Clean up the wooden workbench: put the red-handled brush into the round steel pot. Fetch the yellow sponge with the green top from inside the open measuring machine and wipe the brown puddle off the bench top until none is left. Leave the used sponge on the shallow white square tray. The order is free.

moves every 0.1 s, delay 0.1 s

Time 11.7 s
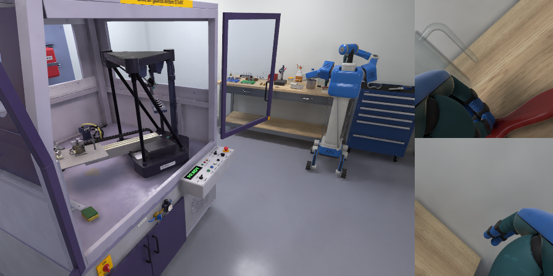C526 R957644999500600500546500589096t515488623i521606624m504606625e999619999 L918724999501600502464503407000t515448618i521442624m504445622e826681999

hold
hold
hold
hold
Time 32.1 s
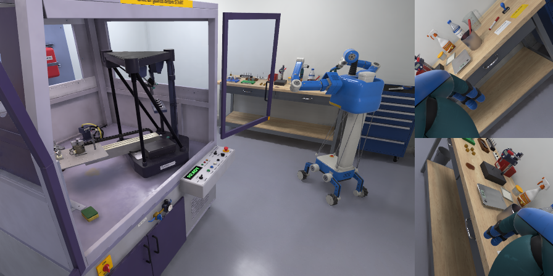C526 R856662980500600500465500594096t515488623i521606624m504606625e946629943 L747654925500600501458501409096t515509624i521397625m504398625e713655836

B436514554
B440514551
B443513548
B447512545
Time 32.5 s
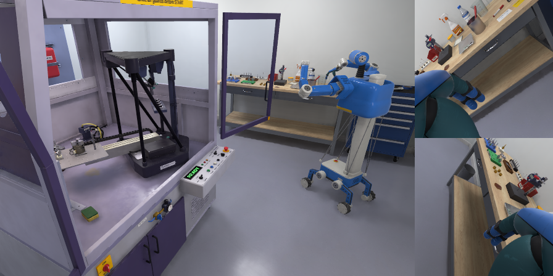C526 R840661952500600500451500587096t515488623i521606624m504606625e934629930 L741654881500600501472501404096t515509624i521397625m504398625e720655790

B451511542
B456510538
B461510533
B465509529
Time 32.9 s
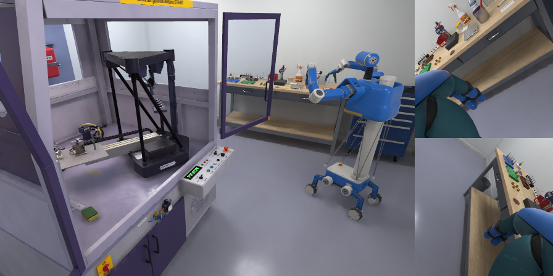C526 R831661929500600500441500580096t515488623i521606624m504606625e927629919 L741654847500600501484501401096t515509624i521397625m504398625e731655756

B471507524
B476506520
B482505516
B488503511
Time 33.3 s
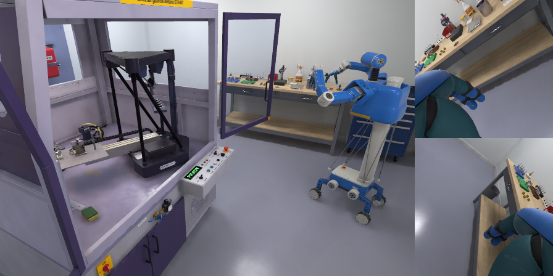C526 R827661916500600500435500576096t515488623i521606624m504606625e924629913 L743654828500600501490501400096t515509624i521397625m504398625e738655738

B493501506
B498502503
B502505505
B506510511
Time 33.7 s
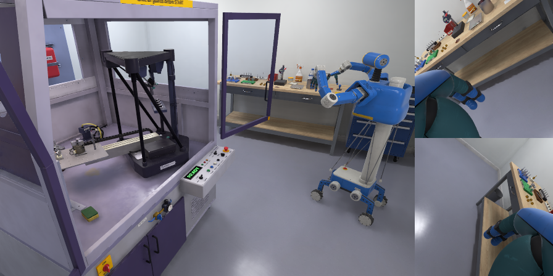C526 R825662913500600500434500575096t515488623i521606624m504606625e922629912 L743654823500600501492500400096t515509624i521397625m504398625e739655734

B508515517
B511521523
B513526529
B515531536
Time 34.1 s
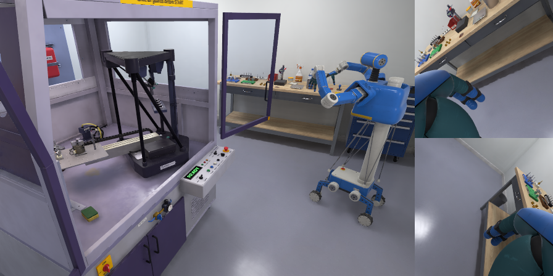C526 R811662909500600500430500571096t515488623i521606624m504606625e904629913 L734654815499600500498500400096t515509624i521397625m504398625e734655723

B517536542
B519541546
B521546551
B523550556
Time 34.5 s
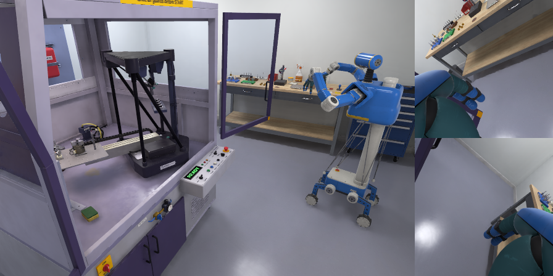C526 R780662895500600500421500562096t515488623i521606624m504606625e869629911 L715654793500600500510500401096t515509624i521397625m504398625e726655699

B524553560
B525557564
B527560568
B528563571
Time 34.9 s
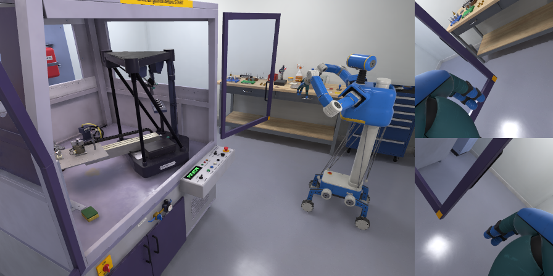C526 R737662869500600500412500547096t515488623i521606624m504606625e822629900 L692654757500600500528500404096t515509624i521397625m504398625e720655666

B528564573
B529567575
B530569577
B530570578
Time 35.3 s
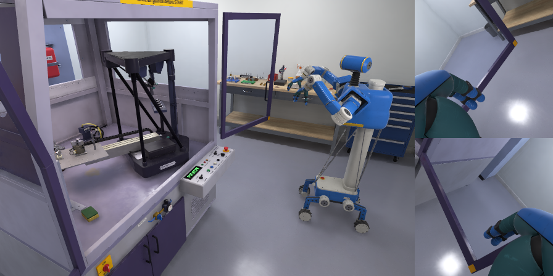C526 R694662828500600500404500527096t515488623i521606624m504606625e770629877 L674654709500600500548500412096t515509624i521397625m504398625e721655626

B530570579
L502499497 B530570579
B530570580
B530569578
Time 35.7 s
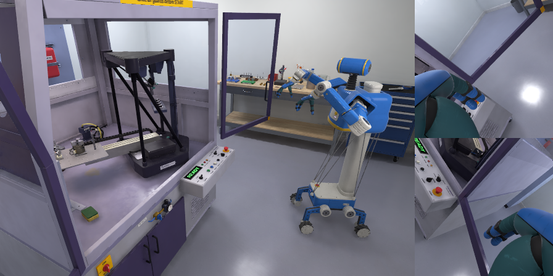C526 R659662776500600500400500504096t515488623i521606624m504606625e722629840 L667654655500600500567500426096t515509624i521397625m504398625e731655585

B530568576
B529567575
B527563572
B527561569
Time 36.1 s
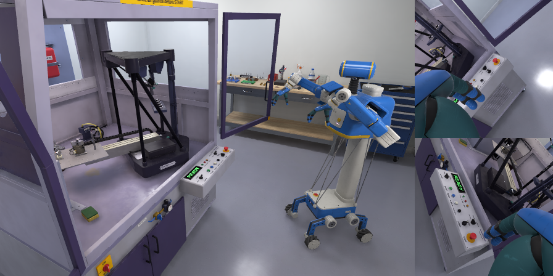C526 R637662718500600500402500482096t515488623i521606624m504606625e685629796 L672655602500600500582500442096t515509624i521397625m504398625e750655549

B526558565
B525554562
B523551558
B521547554
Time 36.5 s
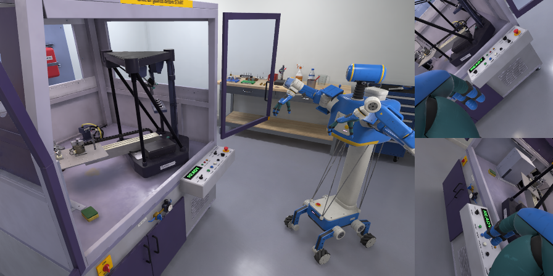C526 R630662667500600500407500463096t515488623i521606624m504606625e662629754 L685654559499600500591501459096t515509624i521397625m504398625e771655523

B520544549
B518539544
B516533538
B514528533
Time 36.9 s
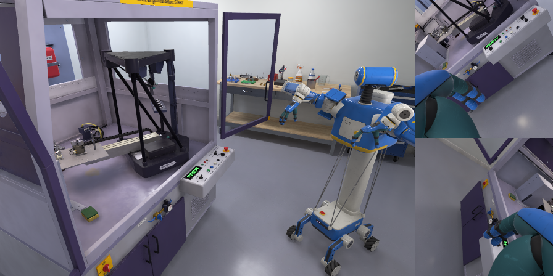C526 R630662629500600501413500451096t515488623i521606624m504606625e650629722 L700655529499600500596501472096t515509624i521397625m504398625e789655507

B511523527
B508518520
B506512514
B504507508
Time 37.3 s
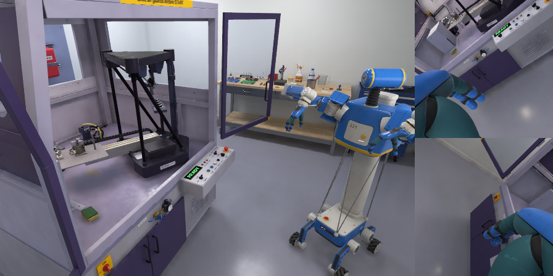C526 R633662609500600500417500445096t515488623i521606624m504606625e647629706 L710655515499600500598501479096t515509624i521397625m504398625e798655500

hold
hold
hold
hold
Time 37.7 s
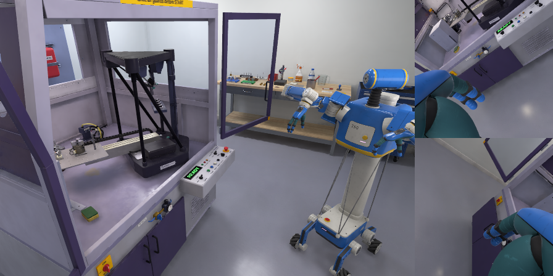C526 R633662607500600500417500444096t515488623i521606624m504606625e646629705 L711654514500600500598500480096t515509624i521397625m504398625e799655499

hold
hold
hold
B504499500
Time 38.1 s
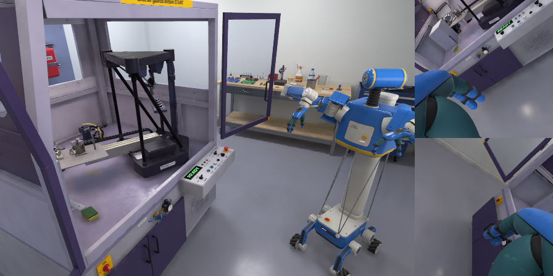C526 R633662607500600500417500444096t515488623i521606624m504606625e646629704 L711654514500600500598500480096t515509624i521397625m504398625e799655499

B508498500
B513496501
B517495501
B522494500
